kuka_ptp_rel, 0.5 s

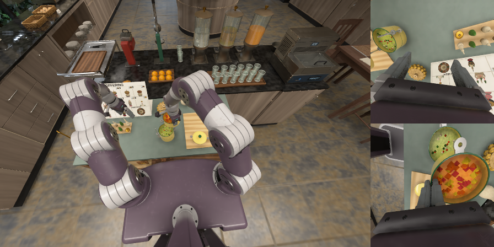R joints -30 36 26 85 -1 34 98, 432 23 245, 0 -1 -100, 93 38 -1, 6. L joints 23 51 14 70 13 50 -59, 523 342 255, 0 -18 -98, 46 87 -16, 94. Torso joints 930. Base. Camera 11 -4 940, 51 -5 -86, -10 -100 0

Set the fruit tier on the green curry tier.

R: PTP_REL {A1 -5.48, A2 2.09, A3 -0.40, A4 -2.09, A5 -0.14, A6 0.24, A7 5.97}
R: GRIP(0.5)
